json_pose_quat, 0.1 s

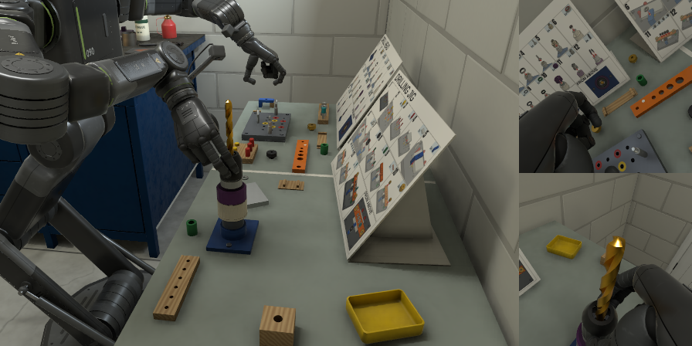R 430 -253 972, 45 14 -88, 30 -95 0, 37, tips 16 20 124, 23 72 126, 6 72 125, -10 43 56, -22 42 51. L 431 273 971, 0 -1 -100, -100 0 0, 33, tips 15 -14 108, 16 -80 109, 6 -44 74, -10 -41 66, -22 -40 60. Base. Camera 595 -978 1334, -13 88 -46, 99 14 -1
{"right": {"position": [0.430, -0.253, 0.972], "rotation": [0.036, -0.959, -0.148, -0.239], "gripper": 0.037, "thumb": [0.016, 0.020, 0.124], "index": [0.023, 0.072, 0.126], "middle": [0.006, 0.072, 0.125], "ring": [-0.010, 0.043, 0.056], "little": [-0.022, 0.042, 0.051]}, "left": {"position": [0.431, 0.273, 0.971], "rotation": [0.002, 0.707, -0.707, 0.002], "gripper": 0.033, "thumb": [0.015, -0.014, 0.108], "index": [0.016, -0.080, 0.109], "middle": [0.006, -0.044, 0.074], "ring": [-0.010, -0.041, 0.066], "little": [-0.022, -0.040, 0.060]}, "base": [0.000, 0.000, 0.000]}

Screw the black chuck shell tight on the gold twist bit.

{"right": {"position": [0.431, -0.254, 0.972], "rotation": [0.038, -0.958, -0.157, -0.238], "gripper": 0.023, "thumb": [0.016, 0.023, 0.124], "index": [0.023, 0.070, 0.125], "middle": [0.006, 0.069, 0.125]}, "left": {"middle": [0.006, -0.044, 0.075], "ring": [-0.010, -0.041, 0.065], "little": [-0.021, -0.040, 0.060]}}
